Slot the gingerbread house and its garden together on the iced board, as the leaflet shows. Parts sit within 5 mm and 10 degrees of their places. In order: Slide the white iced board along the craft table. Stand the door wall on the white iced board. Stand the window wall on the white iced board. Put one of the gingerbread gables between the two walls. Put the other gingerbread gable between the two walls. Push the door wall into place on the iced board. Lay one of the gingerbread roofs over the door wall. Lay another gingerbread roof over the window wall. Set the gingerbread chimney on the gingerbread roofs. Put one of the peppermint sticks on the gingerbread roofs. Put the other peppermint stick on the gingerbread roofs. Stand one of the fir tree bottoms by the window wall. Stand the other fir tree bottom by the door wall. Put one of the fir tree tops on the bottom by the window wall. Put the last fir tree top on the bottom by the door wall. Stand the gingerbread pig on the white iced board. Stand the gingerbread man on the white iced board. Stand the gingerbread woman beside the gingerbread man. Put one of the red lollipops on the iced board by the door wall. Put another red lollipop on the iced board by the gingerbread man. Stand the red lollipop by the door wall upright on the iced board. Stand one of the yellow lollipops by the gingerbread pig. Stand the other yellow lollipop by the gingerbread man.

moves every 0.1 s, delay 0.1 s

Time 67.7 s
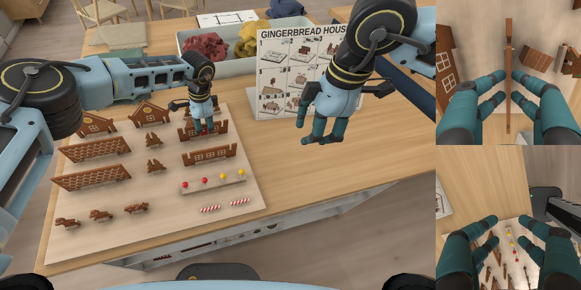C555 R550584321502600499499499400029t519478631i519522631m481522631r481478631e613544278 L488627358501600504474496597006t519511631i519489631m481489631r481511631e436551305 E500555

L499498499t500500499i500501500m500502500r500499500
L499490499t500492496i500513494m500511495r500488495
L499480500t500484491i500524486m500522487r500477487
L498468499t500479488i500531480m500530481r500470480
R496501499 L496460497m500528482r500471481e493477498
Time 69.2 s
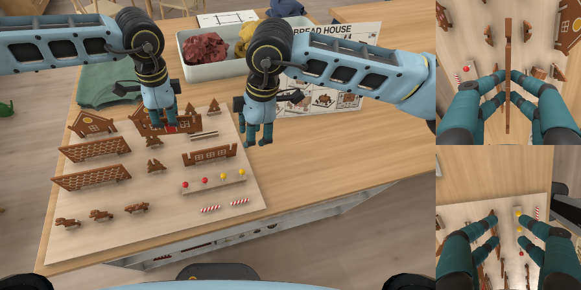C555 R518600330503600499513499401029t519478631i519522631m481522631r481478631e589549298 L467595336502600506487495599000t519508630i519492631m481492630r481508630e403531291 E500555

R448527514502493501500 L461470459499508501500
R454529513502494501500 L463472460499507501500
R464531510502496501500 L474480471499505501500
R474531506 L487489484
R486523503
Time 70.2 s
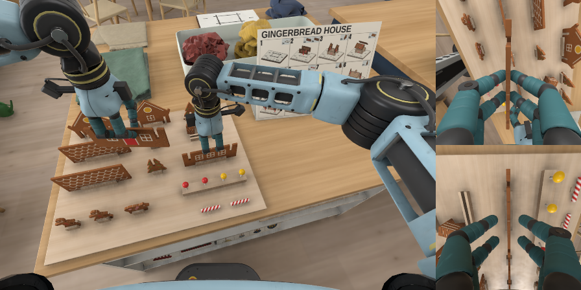C555 R493618337502600500523500403029t519478631i519522631m481522631r481478631e564557304 L450583319502600504498496600000t519508630i519492631m481492630r481508630e387531274 E500555

hold
R502500500
R503500499 L502499499
R503499499 L502499499
hold
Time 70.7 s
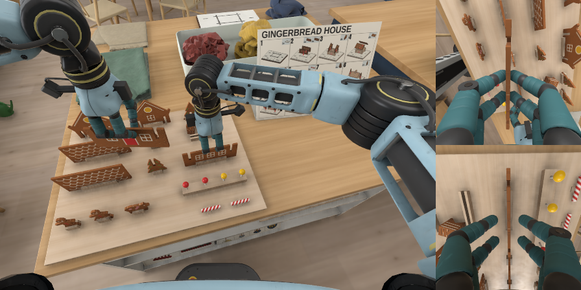C555 R493618337502600500523500403029t519478631i519522631m481522631r481478631e565557304 L450583319502600504498496600000t519508630i519492631m481492630r481508630e387531275 E500555

L502499499
hold
Lt500482491i500530480m500529481
hold
R501507499t500505500i500495500m500495500r500505500
R501519499
R501528499i500495500r500505500
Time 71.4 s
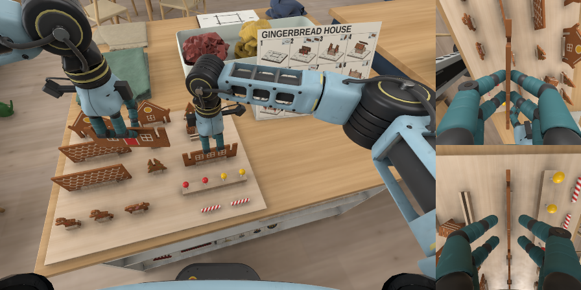C555 R494618337502600500523500403027t519478631i519522631m481522631r481478631e565557305 L451583319502600504498496600000t519508630i519492631m481492630r481508630e387531275 E500555

R502530498500499500500t500501500i500499500m500499500r500502500
R502523498t500506498i500491497m500491497r500510497
Rt500502500i500498500m500498500r500502500
Rt500505498i500491497m500492497r500509497
Rt500498501i500502501m500502501r500498501
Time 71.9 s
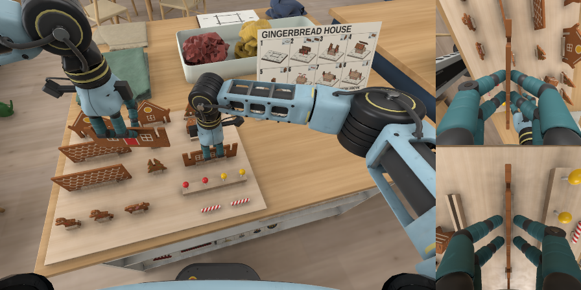C555 R494628337502600500523500403012t519485630i519514630m481514630r481487630e564562304 L451583319502600504498496600000t519508630i519492631m481492630r481508630e387531275 E500555

R501500499t500504499i500494498m500494498r500507498
Rt500501502i500499502m500499502r500501502
Rt500503501r500502501
Rt500503501i500504502m500499502r500497502
Rt500505500m500497500r500497500
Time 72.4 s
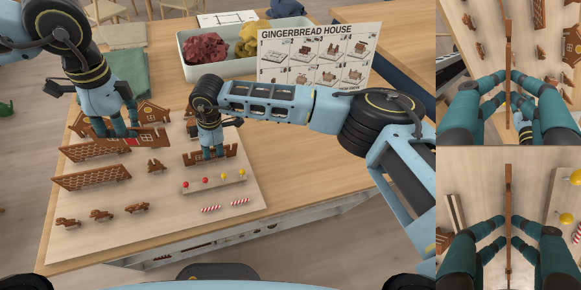C555 R494628337502600500523500403007t519488631i519511631m481511630r481490631e564562304 L451583319502600504498496600000t519508630i519492631m481492630r481508630e387531275 E500555

Rt500505500i500503500m500495500r500497500
Rt500503500m500495500
Rt500507496i500487495m500489495r500512495
Rt500514492i500476489m500478488r500524489
Rt500520488i500469482m500471480r500531482
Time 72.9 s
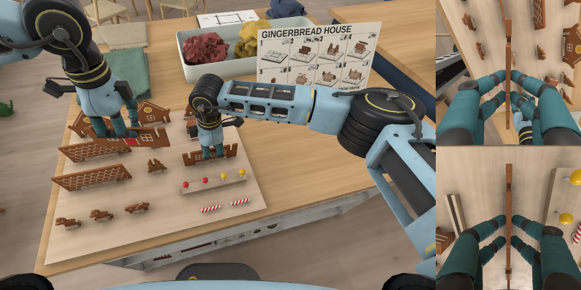C555 R494628337502600500524500403002t519492631i519510630m481509631r481491630e564562304 L451583319502600504498496600000t519508630i519492631m481492630r481508630e387531275 E500555

R501494499i500474484r500527484
R501484498
R501472498
R502462499
R510457497500501500500
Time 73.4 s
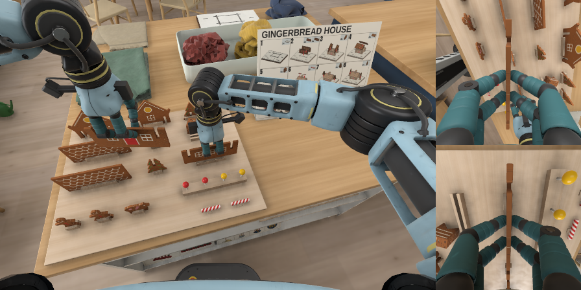C555 R494623337502600501524500403000t519493630i519509630m481508631r481492629e565560304 L451583319502600504498496600000t519508630i519492631m481492630r481508630e387531275 E500555

R523457494500503500500
R538460489500505500500
R549463485499506500500e546480491
R555466483499507500500e550482486 Le501497500
R558470483499507499500 Lt500483492
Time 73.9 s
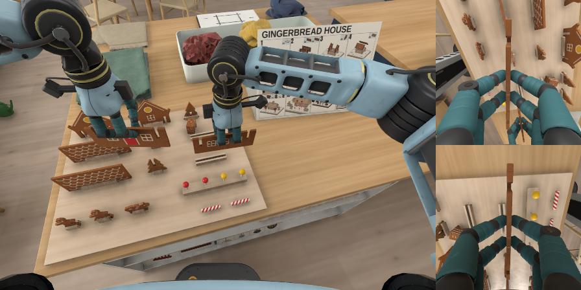C555 R506606333501600501518501402000t519493630i519509630m481508630r481492629e577552303 L451583319502600504498496600000t519508630i519492631m481492630r481508630e387531275 E500555

R558472483499507499500
R559472483499507499500
R558472483499508499500
R558472483499508499500
R558473483499507499500
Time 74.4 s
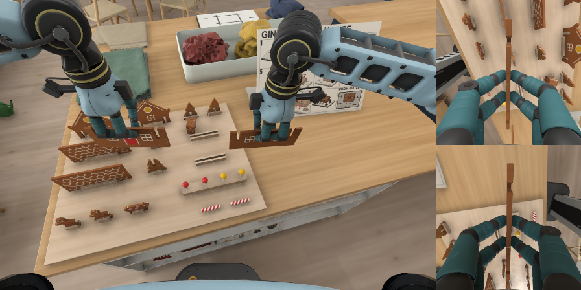C555 R530594327502600501508501400000t519493630i519509630m481508630r481492629e598547293 L450583319502600504498496600000t519508630i519492631m481492630r481508630e387530275 E500555

R559472484499507500500
R549477486499506500500
R531486491
hold
hold
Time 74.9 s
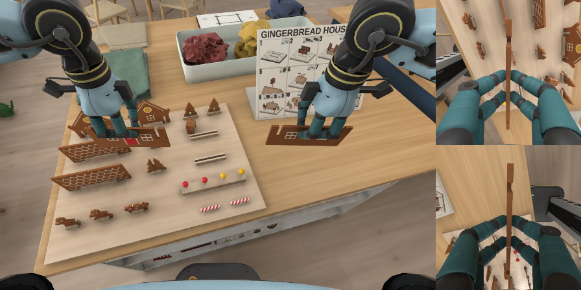C555 R550585322501600501499501400000t519493630i519509630m481508630r481492629e613545278 L450583320502600504498496600000t519508630i519492631m481492630r481508630e387530275 E500555

R500499499499500499500
R500499499t500517490i500474484m500472481
hold
B500500499
B498503492
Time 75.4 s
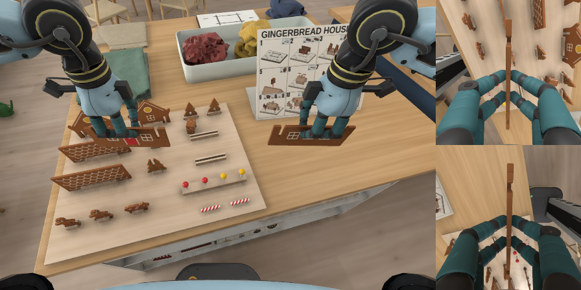C555 R550584322502600500499500400000t519493630i519509630m481508630r481492629e613545278 L450583319502600504498496600000t519508630i519492631m481492630r481508630e387530275 E500555

B496509480
B493515465
B490520451
B488525440
B487529433
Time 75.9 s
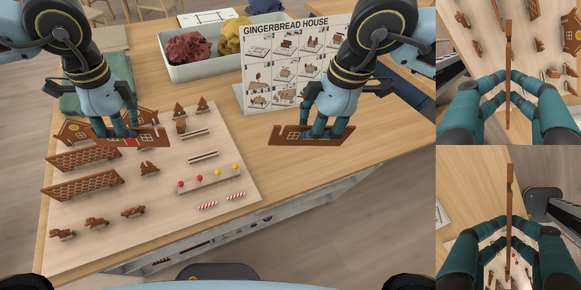C555 R550585321502600500499500400000t519493630i519509630m481508630r481492629e613545281 L450583319502600504498496600000t519508630i519492631m481492630r481508630e387530273 E500555

B486531428
B486531426
B486530427
B487528432
B489525440
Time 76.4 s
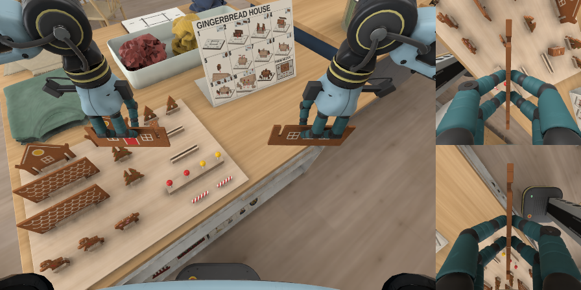C555 R551584322502600500499500400000t519493630i519509630m481508630r481492629e614545282 L451583320502600504498496600000t519508630i519492631m481492630r481508630e387530273 E500555

B491520451
B493515465
B495509479
hold
hold
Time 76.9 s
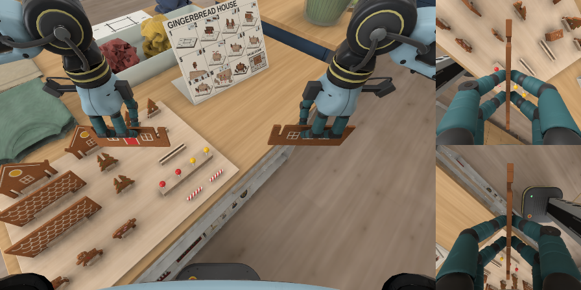C555 R551584322502600500499500400000t519493630i519509630m481508630r481492629e614545279 L451583320502600504498496600000t519508630i519492631m481492630r481508630e388530275 E500555

hold
hold
hold
Rt500517492
hold
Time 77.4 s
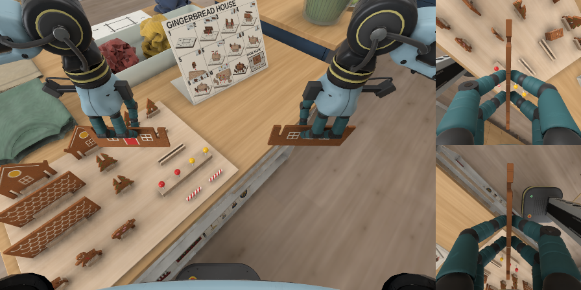C555 R550584322502600500499500400000t519493630i519509630m481508630r481492629e613545278 L450583319502600504498496600000t519508630i519492631m481492630r481508630e387530275 E500555

Li500531479m500529480
hold
hold
hold
B499503500
B495513500
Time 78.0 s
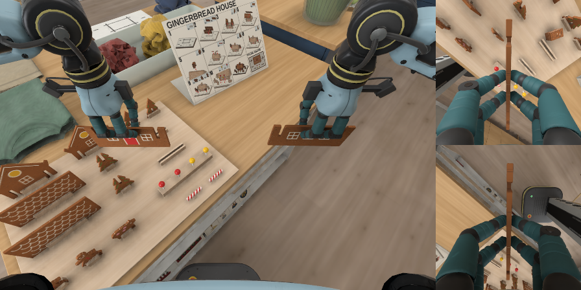C555 R550585322502600500499500400000t519493630i519509630m481508630r481492629e613545278 L450583319502600504498496600000t519508630i519492631m481492630r481508630e387530275 E500555

B489526500
B485534499
B486533500
B491523500
B495511500
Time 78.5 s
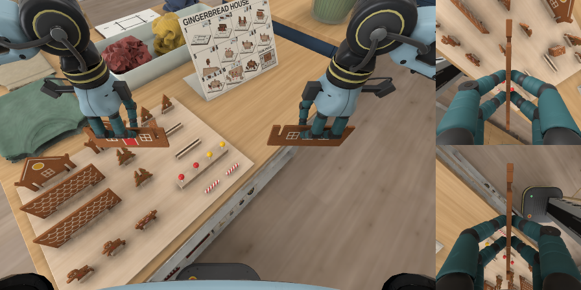C555 R551584322503600500499500400000t519493630i519509630m481508630r481492630e617545280 L451583320503600504498496600000t519508630i519492631m481492630r481508630e390530276 E500555

B492507500
B484514499
B475524499
B467533500
B461539500
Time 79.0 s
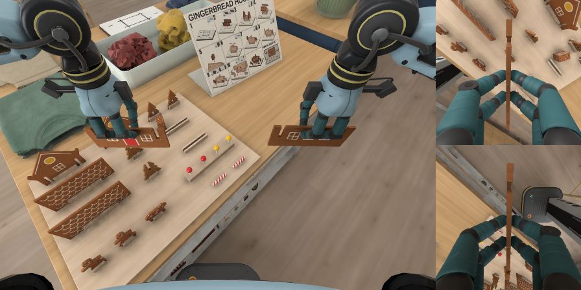C555 R549585321501600499499499400000t519493630i519509630m481508630r481492630e612545278 L449582318501600503498497600000t519508630i519492631m481492630r481508630e386530275 E500555

B456544499
B454546499
B454545499
B456543499
B459540499
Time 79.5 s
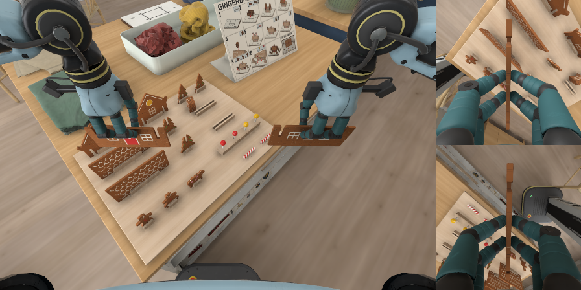C555 R550584322502600500499500400000t519493630i519509630m481508630r481492630e616545280 L450583319502600504498496600000t519508630i519492631m481492630r481508630e389530277 E500555

B465535500
B472528500
B480520500
B489511500
Rm500471480 B496505498
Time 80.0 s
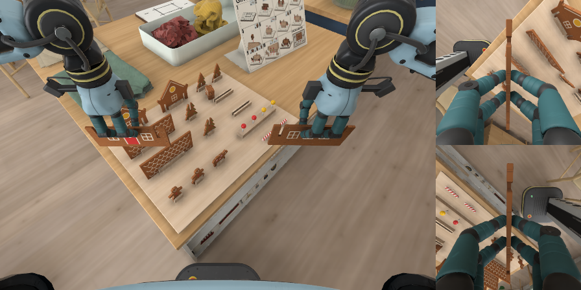C555 R551584322502600500499500400000t519493630i519509630m481508630r481492630e615545280 L451583320502600504498496600000t519508630i519492631m481492630r481508630e389530277 E500555

B498505493
B495510486
B491517478
B488524471
B486529464
